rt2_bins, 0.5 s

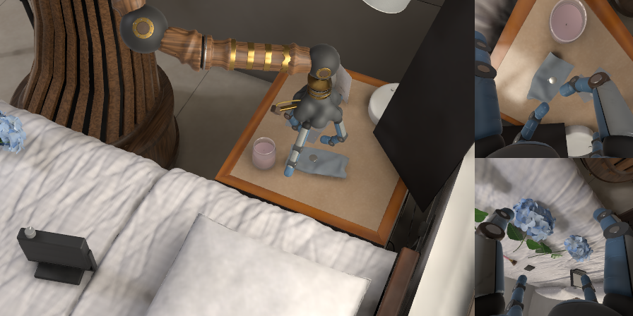R 440 -50 275, 38 20 -91, -4 98 20, 195, tips 0 -110 179, 109 0 179, 0 109 179, -109 0 179. L 131 880 92, 0 1 -100, -9 -100 -1, 36, tips 0 28 163, 145 0 158, 0 -28 163, -146 0 157. Camera 1216 1197 1507, -53 -27 -80, -43 90 -1

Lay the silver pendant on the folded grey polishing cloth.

0 128 128 128 128 128 128 0 128 128 128 128 128 128 128 128 128 128 128 128 124 83 182 128 128 128 208 128 128 128 128 128 128 128 128 128 128 128 128
